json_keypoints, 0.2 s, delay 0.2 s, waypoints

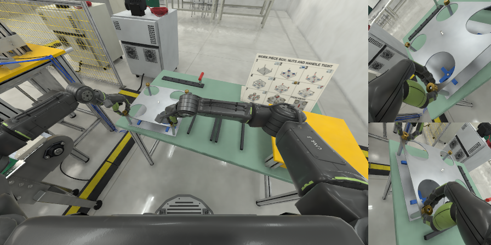R 476 59 108, -2 1 -100, 85 53 -1, 16, tips 16 32 124, 24 61 125, 7 64 125, -10 40 61, -21 39 55. L 550 321 109, 0 0 -100, -89 45 0, 15, tips 16 -32 124, 23 -62 125, 6 -64 125, -10 -40 60, -21 -40 54. Base. Head 0 52. Camera 99 3 593, 62 0 -79, 0 -100 0
{"right": {"points": [477.6, 57.2, 228.5, 460.3, 49.3, 108.6, 490.8, 68.1, 108.4], "thumb": [15.7, 31.7, 123.5], "index": [23.6, 61.5, 124.7], "middle": [6.7, 63.6, 124.6], "ring": [-9.8, 40.2, 60.9], "little": [-20.8, 39.4, 55.3]}, "left": {"points": [549.5, 320.7, 229.1, 533.9, 329.3, 109.2, 565.3, 313.3, 109.1], "thumb": [16.5, -32.3, 123.8], "index": [23.4, -61.7, 124.7], "middle": [6.5, -63.6, 125.1], "ring": [-9.6, -40.3, 60.4], "little": [-21.3, -39.9, 54.5]}, "base": [0.0, 0.0, 0.000], "head": [-0.001, 0.902]}

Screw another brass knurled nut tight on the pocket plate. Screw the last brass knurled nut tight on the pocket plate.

{"right": {"points": [476.8, 57.5, 230.4, 457.8, 62.0, 110.6, 493.2, 55.3, 110.2], "thumb": [15.8, 30.6, 123.6], "index": [23.2, 63.5, 124.8], "middle": [7.0, 65.4, 124.8], "ring": [-9.7, 40.1, 61.0], "little": [-20.9, 39.3, 54.6]}, "left": {"points": [549.9, 322.4, 229.7, 542.2, 337.9, 109.6, 559.3, 306.7, 109.8], "thumb": [16.9, -31.0, 123.9], "index": [23.5, -62.9, 124.9], "middle": [6.0, -65.3, 125.4], "ring": [-9.6, -40.3, 60.6], "little": [-21.2, -39.4, 54.8]}, "base": [0.1, -0.2, 0.000]}
